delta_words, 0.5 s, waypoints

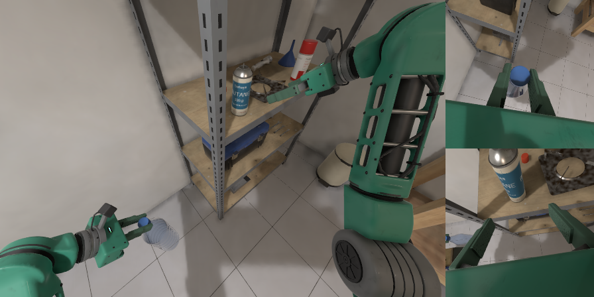R 180 229 414, -51 67 54, 73 0 68, 104. L -236 509 127, 50 71 50, 70 0 -71, 30. Base. Head 0 50. Camera 1043, 0 77 64, 100 0 0

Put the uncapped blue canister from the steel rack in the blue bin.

R right 0 L right 0 close 10 B501500506 E500500
